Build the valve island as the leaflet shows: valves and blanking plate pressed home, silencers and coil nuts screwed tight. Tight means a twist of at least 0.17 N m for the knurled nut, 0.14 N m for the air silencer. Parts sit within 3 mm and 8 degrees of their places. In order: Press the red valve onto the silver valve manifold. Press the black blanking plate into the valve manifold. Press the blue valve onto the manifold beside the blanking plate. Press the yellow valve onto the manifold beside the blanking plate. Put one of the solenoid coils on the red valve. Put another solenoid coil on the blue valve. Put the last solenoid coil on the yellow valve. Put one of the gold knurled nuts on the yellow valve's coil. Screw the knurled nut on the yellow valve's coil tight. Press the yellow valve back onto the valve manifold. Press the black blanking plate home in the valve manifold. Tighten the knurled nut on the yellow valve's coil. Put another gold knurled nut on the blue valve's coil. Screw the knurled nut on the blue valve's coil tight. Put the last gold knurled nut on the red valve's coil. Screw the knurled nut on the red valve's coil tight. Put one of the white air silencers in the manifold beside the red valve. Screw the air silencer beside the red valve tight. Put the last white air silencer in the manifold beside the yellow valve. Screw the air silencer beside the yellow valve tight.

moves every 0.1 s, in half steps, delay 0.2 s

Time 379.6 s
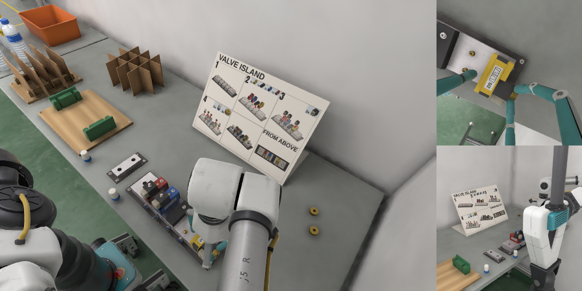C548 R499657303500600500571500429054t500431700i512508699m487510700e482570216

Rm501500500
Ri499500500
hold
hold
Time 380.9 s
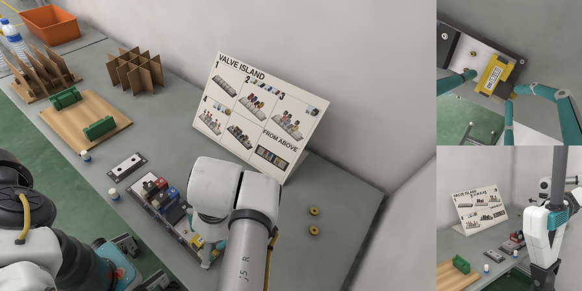C548 R499657302500600500571500429059t500431700i515510698m481510699e482570216

Ri504501500m497502500
Ri504501500
Ri504501500m497502500
Ri504502501m497502500
Ri508505501m493504500
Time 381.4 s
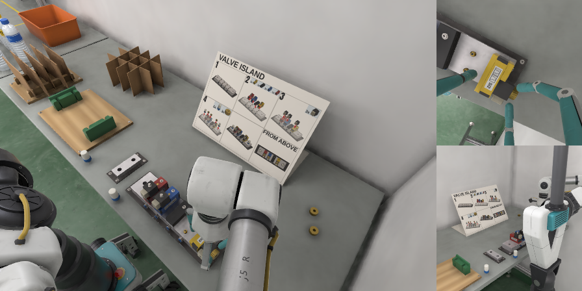C548 R499657302500600500571500429065t500431700i519511699m478513699e482570216

R498500500i508505500m493504500
R498502500i507504500
R498506500i504502500
R498508500
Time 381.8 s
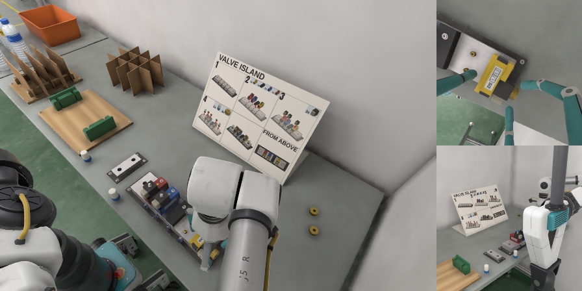C548 R499658302500600500571500429077t500431700i528516699m471517700e482570216

R498510500
R498512502
R498512502
R496510500
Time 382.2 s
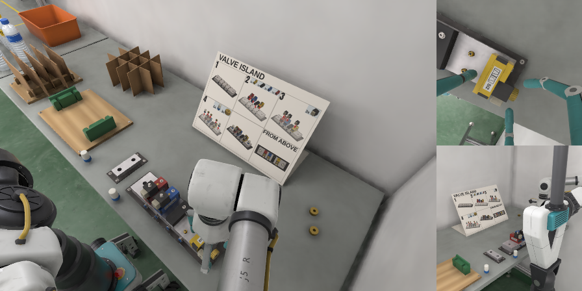C548 R499660302500600500571500429080t500431700i530517700m470518700e483571216

R496508500
R496506500
hold
hold
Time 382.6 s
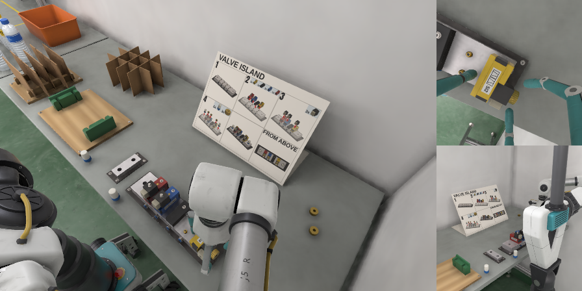C548 R499662302500600500571500429080t500431700i530517700m470518700e483571217

hold
Ri493496500m507496500
Ri495497501m505497501
Ri495497501m505497501
Ri495497501m505497501
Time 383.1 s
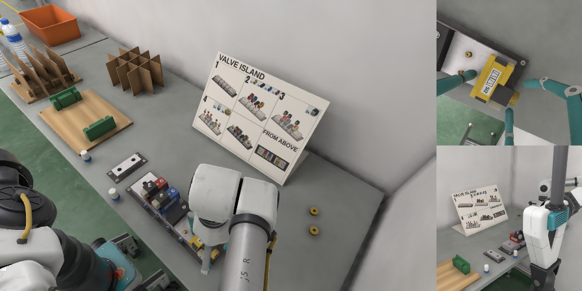C548 R499662303500600500571500429074t500431700i527515700m473516700e483571217

Ri494496500m506496500
Ri493496500m507496500
Ri493496500m507496500
Ri493496499m507496499
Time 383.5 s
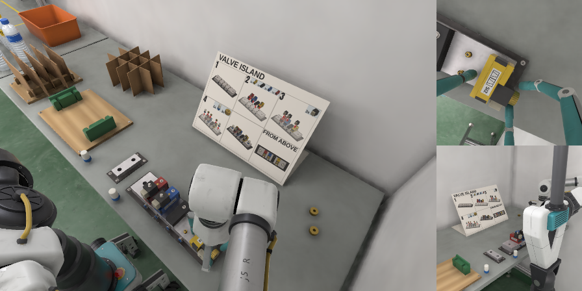C548 R499662303500600500571500429064t500431700i520511701m480512701e483571217

Ri492496499m508496499
Ri491496498m509495498
Ri490496497
Ri488497496
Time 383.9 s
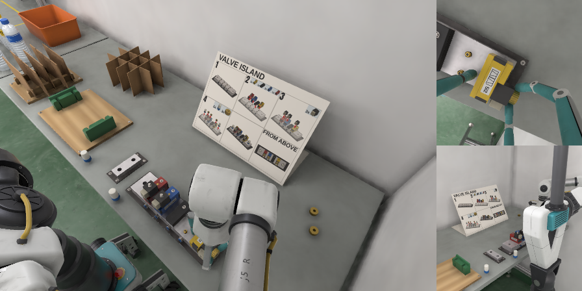C548 R499662302500600500571500429057t500431700i516508701m483509701e483571217

Ri487498496
Ri486500496
Ri486501496
hold
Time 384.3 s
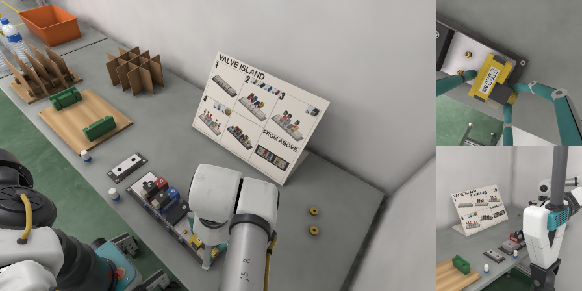C548 R499662303500600500571500429056t500431700i514507700m483507701e483571217

hold
hold
hold
hold
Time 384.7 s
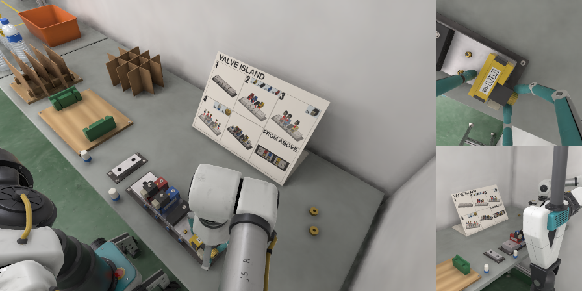C548 R499662303500600500571500429057t500431700i513508700m481507702e483571217

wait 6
R496494500
R496492500
R498488500
R498488500
R498488500
R496490500
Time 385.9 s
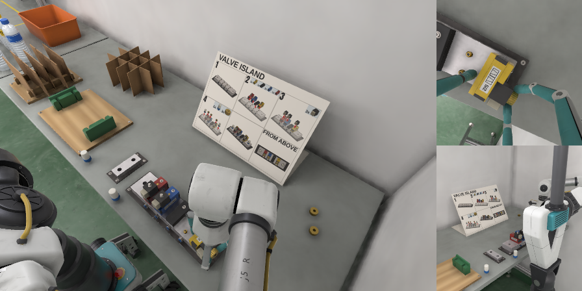C548 R499661303500600500571500429057t500431700i513508700m481507702e483571216

R494490501
R494490503
R494488503
R494488503
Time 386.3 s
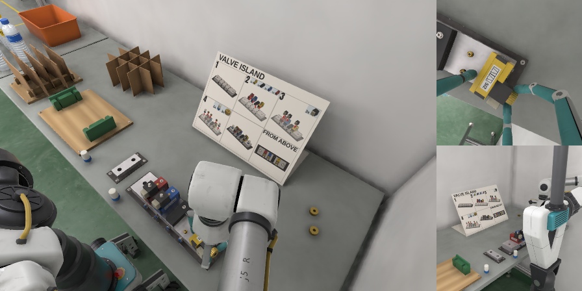C548 R499660302500600500571500429057t500431700i513509700m481507702e483571216

R496488502
R496488502
R496488504
R494488505
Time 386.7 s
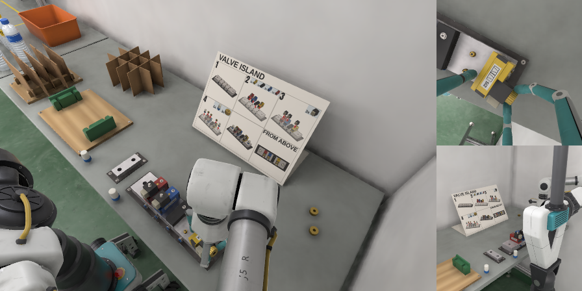C548 R498659303500600500571500429057t500431700i513509700m481506702e483571216

R494488503
hold
R496492500
hold
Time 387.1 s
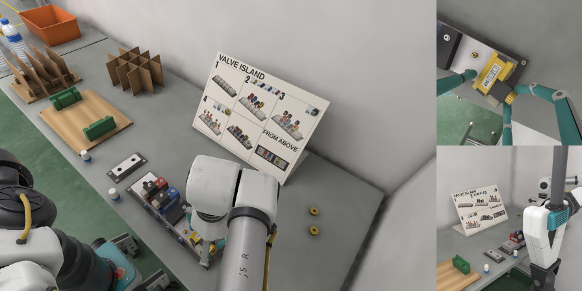C548 R498657303500600500571500429057t500431700i513509700m481507702e483571216

hold
hold
hold
R496494502
R496490504
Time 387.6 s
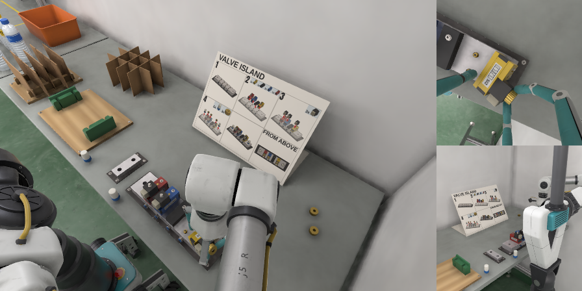C548 R498657303500600500571500429057t500431700i512509700m481506702e483571216

R494488505
R495488507
R492488505
R492488505
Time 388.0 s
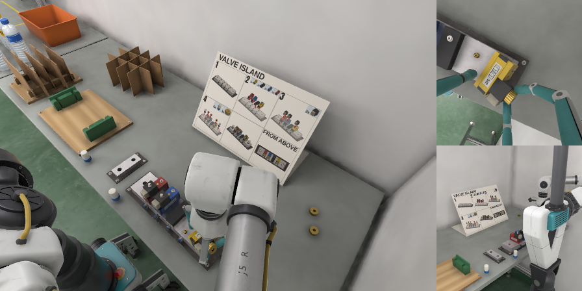C548 R498656304500600500571500429057t500431700i512509700m481506702e483571217

R492486505
R493486507
R493486507
R495488507
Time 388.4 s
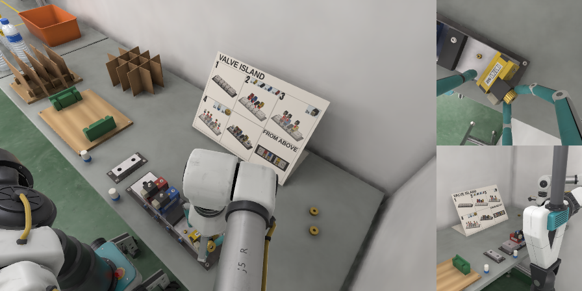C548 R497654304500600500571500429057t500431700i512509700m481506702e484572217

R495490507
R493490507
R493490507
R491490507
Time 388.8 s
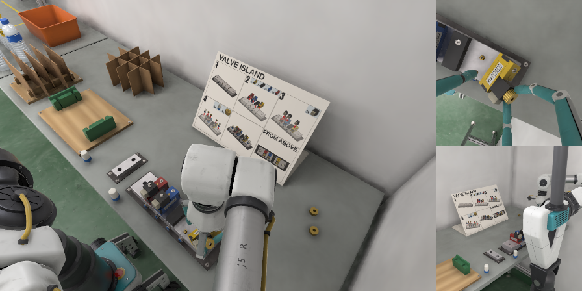C548 R496652305500600500571500429057t500431700i512510700m481506702e485573218

R490490505
R490492505
R493492507
R493492507
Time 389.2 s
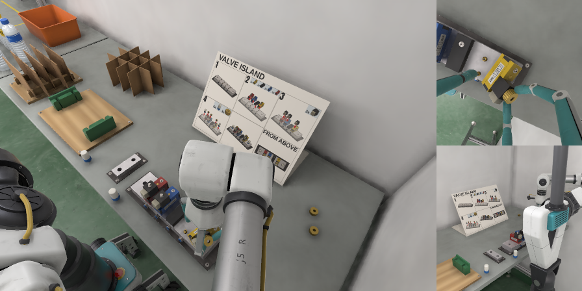C548 R495651306500600500571500429057t500431700i512510700m481506702e486573218

R493492507
R491492507
R491492507
R489492509
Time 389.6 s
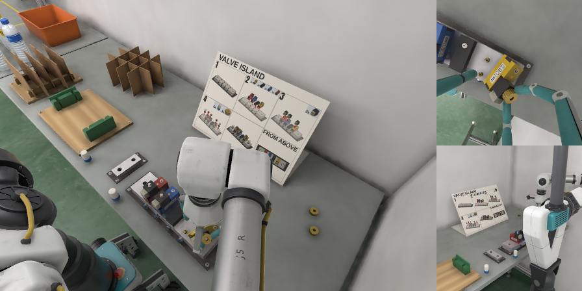C548 R495650307500600500571500429057t500431700i512510700m481506702e487575219

R489492507
R491492507
R492494505
hold
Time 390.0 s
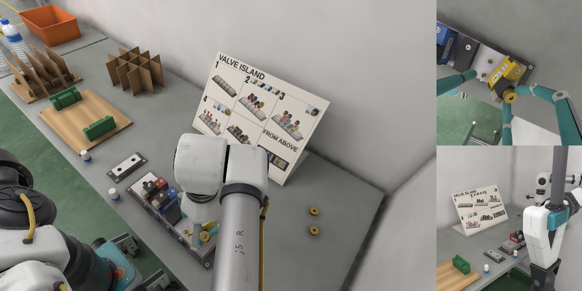C548 R493650309500600500571500429057t500431700i512510700m481506702e488576220

hold
hold
hold
R494496505
R493496507
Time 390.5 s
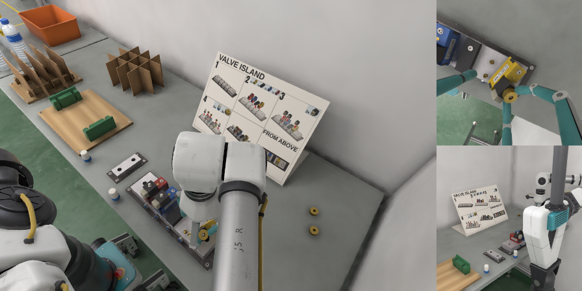C548 R493649309500600500571500429057t500431700i512510700m481506702e489577220

R493494511
R493496511
R493496511
R493498511i497493499
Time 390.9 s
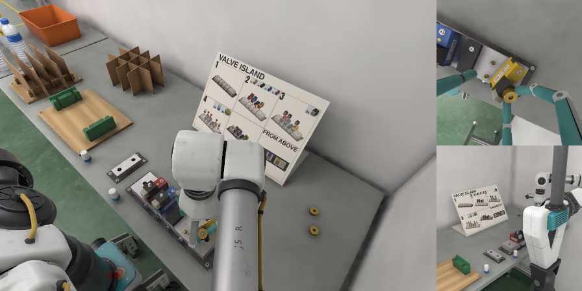C548 R492649310500600500571500429057t500431700i512510700m481506702e490579222

R491498511i497489499m509499498
R491498511i497488499
R489496509i494492498
R498496498i499502500
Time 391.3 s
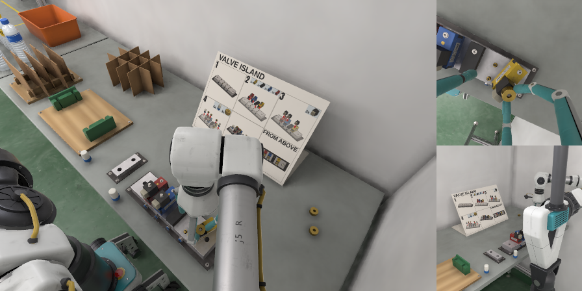C548 R492649312500600500571500429049t500431700i510502700m488505700e492581223

Ri500509500
R502498496i502510501
Ri503507501
Ri501500500
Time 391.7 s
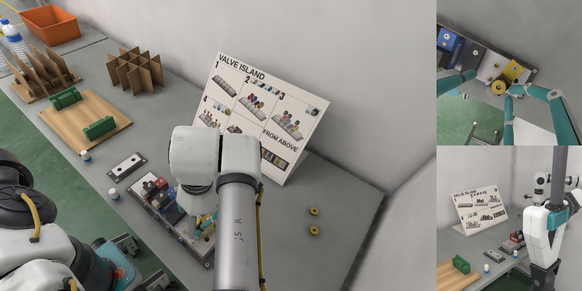C548 R491649311500600500571500429047t500431700i508505699m489505700e492580223

Ri500497500
Rt500524500i529513500m472517500
R498496502500504500500t500518500i534518500m467520500
R498496504500508500500t500511499i528516499m472517499
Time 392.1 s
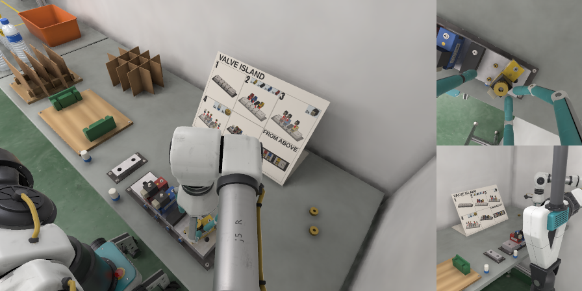C548 R492649311500600500571500429049t500432700i511507700m489505700e492580223

R498496504500512500500
R499498506500514500500
R499498506500516500500
R499498506500514500500
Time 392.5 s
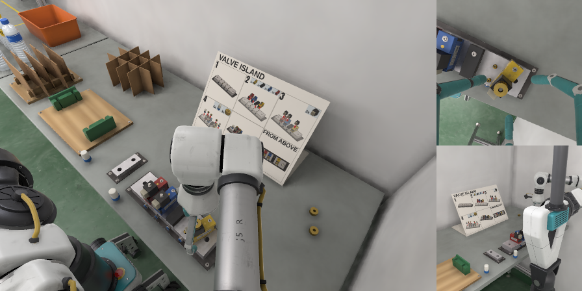C548 R492649312500600500567500426089t500449699i544526699m456525699e492581223

R498496504500510500500
hold
hold
R496498500
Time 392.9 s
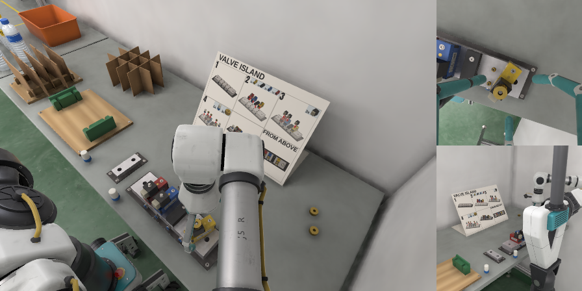C548 R492649313500600500561500421090t500449699i544526699m455526699e493582224

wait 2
R496502502498504498500
R496506504498506498500
R496510504500508500500
R496512504500508500500
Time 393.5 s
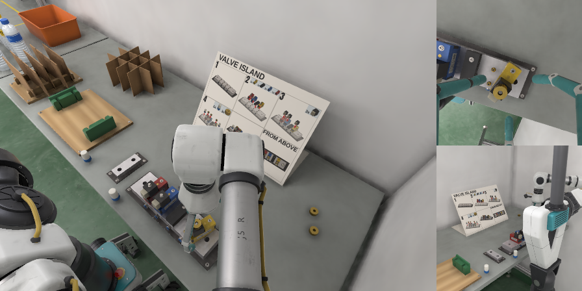C548 R492649313500600500560499420090t500449699i544526699m455526699e494583225

R496512502500510500500
R496512502500508500500
R496510502500506500500
R496510502
